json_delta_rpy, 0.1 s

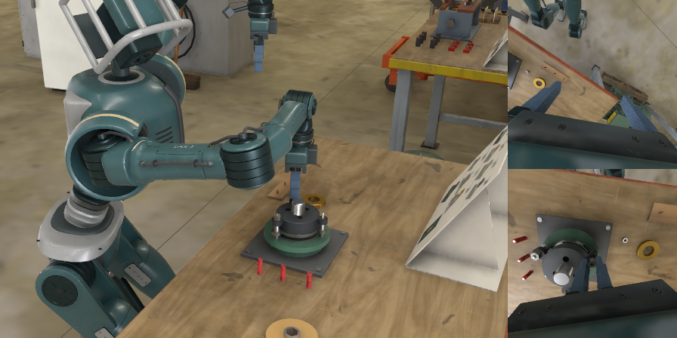R 424 -66 111, 0 0 -100, 5 100 0, 14. L 325 328 295, 0 0 -100, 0 100 0, 110. Base. Camera 371 -1418 822, -3 90 -44, 100 4 2

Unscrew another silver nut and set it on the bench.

{"right": {"position": {"x": 0.0, "y": 0.0, "z": -0.4}, "rotation": {"roll": 0.1, "pitch": 0.0, "yaw": 12.8}, "grip": 0.00}}
